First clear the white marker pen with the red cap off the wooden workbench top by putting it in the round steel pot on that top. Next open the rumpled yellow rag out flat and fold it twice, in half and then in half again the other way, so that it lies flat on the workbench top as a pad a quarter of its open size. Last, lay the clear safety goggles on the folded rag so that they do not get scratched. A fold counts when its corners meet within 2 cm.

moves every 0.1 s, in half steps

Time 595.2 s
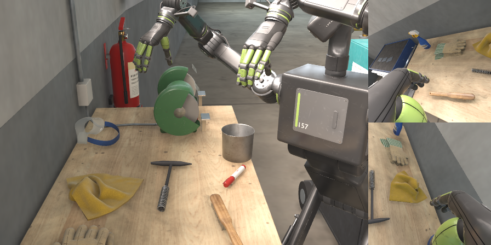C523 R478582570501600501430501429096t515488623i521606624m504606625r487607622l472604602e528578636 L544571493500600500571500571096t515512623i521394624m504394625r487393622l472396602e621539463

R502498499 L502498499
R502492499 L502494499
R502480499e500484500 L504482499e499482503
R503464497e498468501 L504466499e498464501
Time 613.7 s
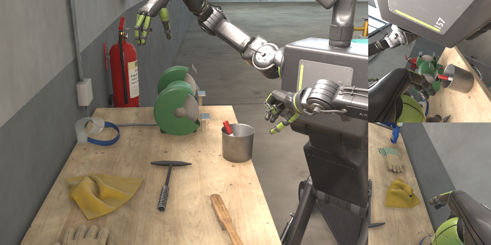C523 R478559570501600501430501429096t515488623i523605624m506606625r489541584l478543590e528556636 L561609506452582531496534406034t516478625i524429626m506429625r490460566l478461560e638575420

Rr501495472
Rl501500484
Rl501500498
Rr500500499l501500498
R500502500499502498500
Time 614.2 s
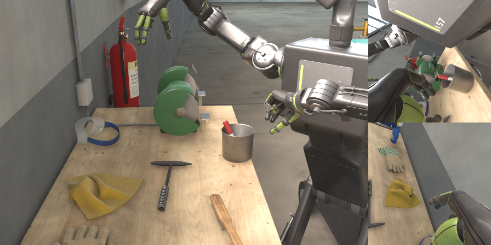C523 R478559570501600501430501429096t515488623i524605624m506606625r490540567l479538562e528556636 L561609506452582531496534406034t516478625i524429626m506429625r490460566l478461560e638575420

R496508501499504496500
R492514503496508495500l500500499
R488522502495510493500
R484530502494514489500
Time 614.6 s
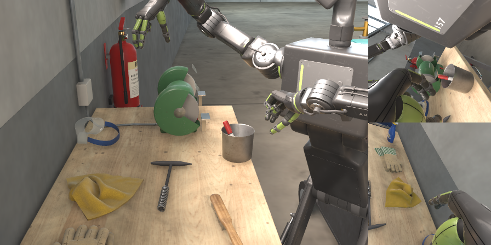C523 R475563570505600498426502433096t515488623i524605624m506606625r490540567l479539560e527559636 L561609506452582531496534406034t516478625i524429626m506429625r490460566l478461560e638575420

R481538500493516488500e492520501
R478544499493518486500e489524500
R475552496494520483500e484532497
R474560492494522483500e481536494
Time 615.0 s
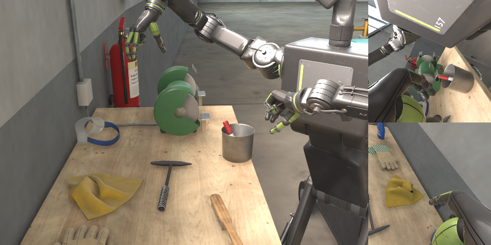C523 R470573570515598491418508443096t515488623i524605624m506606625r490540567l479539560e524564636 L561609506452582531496534406034t516478625i524429626m506429625r490460566l478461560e638575420

R474568486493522481500e480536492
R475572479495522481500e476536487
R477576472497524480500e476538485
R480580467497524480500e472540482
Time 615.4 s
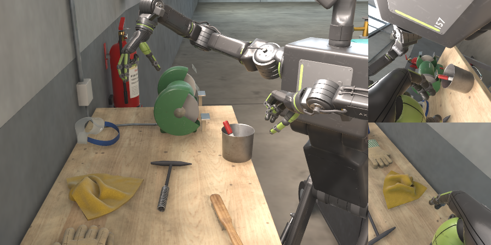C523 R465586566526595485412517455096t515488623i524605624m506606625r490540567l479539560e519572633 L561609506452582531496534406034t516478625i524429626m506429625r490460566l478461560e638575420

R483582459500522481500e470538475
R487582452502522482500
R491584446505522483500
R493580441505520485500
